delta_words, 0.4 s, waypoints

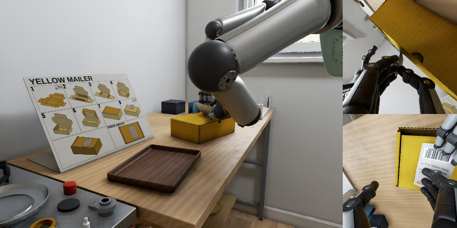R 191 161 1100, 10 99 12, -63 15 -76, 92, tips 0 -56 145, 23 54 147, 0 54 146, -23 54 147. L 176 186 982, -21 23 95, -72 63 -31, 0, tips 0 3 143, 23 -12 149, 0 -12 148, -23 -13 149. Base. Camera 1138, 0 20 98, 100 1 0

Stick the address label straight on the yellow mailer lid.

R right 1 down 11 away 1 open 1t500500500i500500500m500500500r500500500 L right 0 open 7t500509504i500501500m500500500r500500500 B500500500
